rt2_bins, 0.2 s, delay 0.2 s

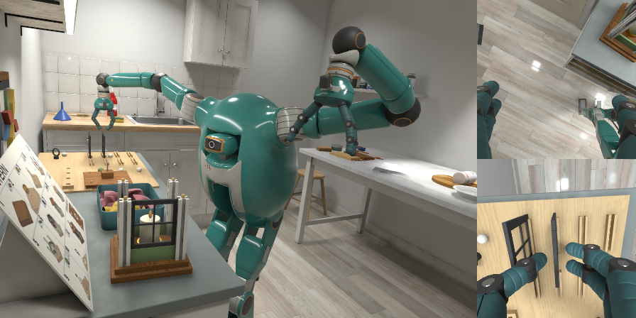R 136 -801 159, 0 0 -100, -91 42 0, 21, tips 0 -20 145, 12 19 146, -12 19 147. L 325 453 338, 30 0 -95, 0 -100 0, 126, tips 0 75 145, 12 -74 147, -12 -74 147. Base. Camera 1012 747 451, -78 -59 -23, -62 78 10

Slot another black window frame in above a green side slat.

0 129 128 126 128 128 128 210 128 128 128 128 128 128 128 128 128 128 128 128 128 128 128 0 128 128 128 128 128 128 128 128 128 128 128 128
